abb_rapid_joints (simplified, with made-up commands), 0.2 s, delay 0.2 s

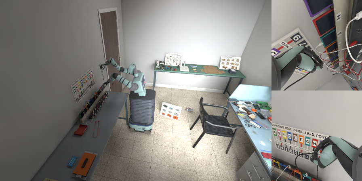R joints 123 8 -14 53 68 -106 100, 595 151 1296, 18 63 -75, 98 -6 18, 0, tips 15 32 90, 17 42 91, 5 37 54. L joints 136 26 -126 89 119 -126 101, 585 172 999, -9 95 -31, -100 -9 0, 1, tips 13 -31 104, 18 -45 104, 2 -43 105. Torso joints 156. Base. Camera -266 1883 2147, 16 -82 -55, -98 -19 -1
T_ROB_R: MoveAbsJ [123.5,8.1,-14.4,53.3,67.9,-105.8,100.3], v10, fine, tool0;
T_ROB_R: g_MoveTo 0.0;
T_ROB_R: Set_thumb [15.0,32.3,90.4];
T_ROB_R: Set_index [16.8,42.2,91.5];
T_ROB_R: Set_middle [5.4,37.2,54.3];
T_ROB_L: MoveAbsJ [136.3,26.3,-126.0,89.1,118.8,-126.0,101.2], v10, fine, tool0;
T_ROB_L: g_MoveTo 0.7;
T_ROB_L: Set_thumb [12.6,-30.6,104.3];
T_ROB_L: Set_index [18.0,-45.3,104.4];
T_ROB_L: Set_middle [1.9,-42.5,105.2];
Set_torso [156.1];
Set_base [0.0,0.0,0.0];

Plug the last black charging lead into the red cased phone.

T_ROB_R: MoveAbsJ [126.8,14.7,-28.4,52.9,78.7,-99.5,102.8], v300, fine, tool0;
T_ROB_R: g_MoveTo 0.4;
T_ROB_R: Set_thumb [15.6,36.3,88.8];
T_ROB_R: Set_index [17.0,38.6,89.8];
T_ROB_R: Set_middle [5.5,36.7,54.7];
T_ROB_L: MoveAbsJ [137.0,26.7,-125.9,89.5,119.2,-126.4,101.3], v20, fine, tool0;
T_ROB_L: g_MoveTo 0.0;
T_ROB_L: Set_thumb [13.5,-48.3,97.1];
T_ROB_L: Set_index [17.0,-36.2,100.6];
T_ROB_L: Set_middle [4.2,-32.9,99.9];
Set_torso [152.5];
Set_base [0.0,-0.1,0.0];
